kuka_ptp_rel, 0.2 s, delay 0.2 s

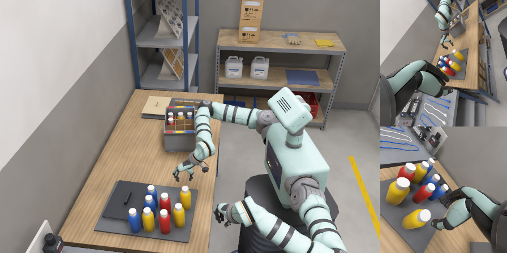R joints 88 49 -75 117 90 -109 130, 472 -82 198, 0 -1 -100, 99 -13 0, 43, tips 12 12 104, 18 67 105, 3 68 105. L joints 28 100 2 120 148 -79 1, 363 282 341, 4 -4 -100, -50 86 -6, 12, tips 12 -27 105, 17 -52 105, 4 -51 106. Torso joints 301. Base. Camera 554 993 1307, -8 -80 -60, -99 11 -1

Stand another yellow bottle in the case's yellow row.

R: PTP_REL {A1 -0.06, A2 -0.30, A3 -0.13, A4 -0.11, A5 -0.27, A6 0.05, A7 -0.28}
L: PTP_REL {A1 -0.46, A2 -0.03, A3 0.39, A4 -0.12, A5 0.06, A6 -0.05, A7 -0.17}
L: GRIP(11.7)
